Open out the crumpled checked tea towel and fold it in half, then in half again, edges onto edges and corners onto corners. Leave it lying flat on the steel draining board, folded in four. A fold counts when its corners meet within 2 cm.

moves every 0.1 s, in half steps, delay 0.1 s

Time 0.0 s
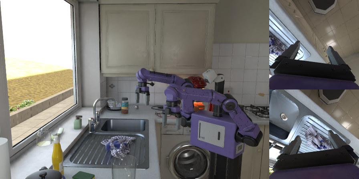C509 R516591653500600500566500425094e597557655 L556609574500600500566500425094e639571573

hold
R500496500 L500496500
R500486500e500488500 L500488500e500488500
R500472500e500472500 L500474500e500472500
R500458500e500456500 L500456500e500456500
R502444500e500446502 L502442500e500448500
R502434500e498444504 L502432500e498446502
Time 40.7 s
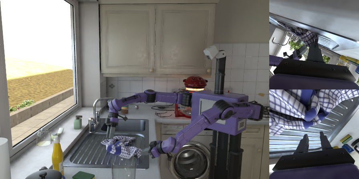C509 R459638603486592464551476417040e531581677 L512645563427544552457528414002e622575548

R439518622516460530500e504524552
R451514608516466524500e506520544
R463510588514474520500
R473508566510480514500 L500500500
R484506542
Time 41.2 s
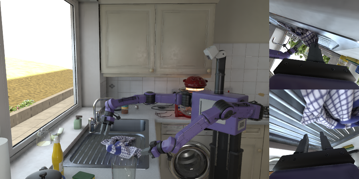C509 R447641627478592468575495434040e532586687 L512645563427544552457528414002e622575548

R492502522504494504500
hold
hold
hold
R500504498500500500503
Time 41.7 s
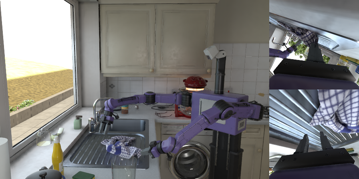C509 R445642633476592469578500438040e532586689 L512645563427544552457528414002e622575548

R498526494
R496552490500500502500
R498568492
R500570498
R502560502
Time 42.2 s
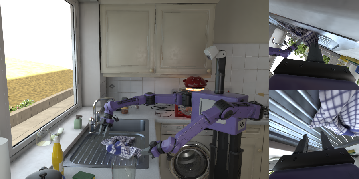C509 R444648632476592469578500438043e532588687 L512645563427544552457528414002e622575548

R502546504
R502528502
hold
hold
hold
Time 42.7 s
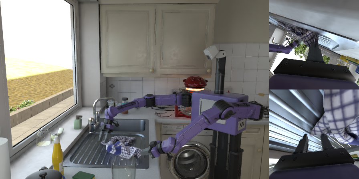C509 R445657632475592469578500438043e532591686 L512645563427544552457528414002e622575548

hold
hold
R500500500
R500504500
R500506500
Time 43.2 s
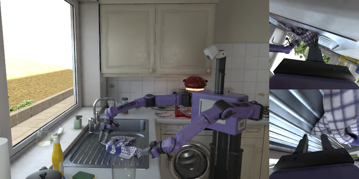C509 R445657632475592469578500438043e532591686 L512645563427544552457528414002e622575548

R500510500
R500510500500500500489
R502508502
R502508502500500500478
hold
